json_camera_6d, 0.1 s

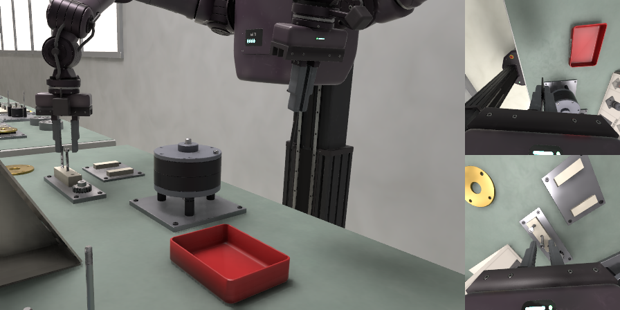R -377 -19 933, -4 98 22, 98 0 19, 24. L 107 -85 671, -12 92 37, -88 8 -47, 5. Base. Camera 293, 4 -97 -22
{"right": {"position": [-0.377, -0.019, 0.933], "rotation": [-0.190, -0.220, 0.957, 0.981, -0.003, 0.194], "gripper": 0.024}, "left": {"position": [0.107, -0.085, 0.671], "rotation": [0.464, 0.382, -0.799, -0.878, 0.079, -0.473], "gripper": 0.005}, "base": [0.000, 0.000, 0.000]}

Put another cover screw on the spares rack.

{"right": {"position": [-0.376, -0.019, 0.934], "rotation": [-0.190, -0.218, 0.957, 0.981, -0.002, 0.195], "gripper": 0.024}, "left": {"position": [0.107, -0.085, 0.671], "rotation": [0.464, 0.383, -0.799, -0.878, 0.078, -0.473], "gripper": 0.000}, "base": [0.000, 0.000, 0.000]}
